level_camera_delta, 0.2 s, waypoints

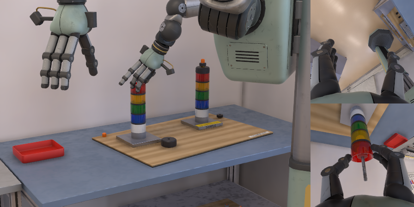R -62 383 1842, -49 85 19, -48 -8 -88, 52, tips 0 -36 145, 23 29 146, 0 34 146, -23 83 143. L -169 203 1069, 0 100 0, 40 0 92, 126, tips 0 76 145, 23 -74 147, 0 -74 147, -23 -74 147. Base. Camera 608, 0 24 97, 100 0 0

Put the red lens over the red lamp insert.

R500502500500500500485t500502500i500499500m500499500r500500500 L500500500 B500500500
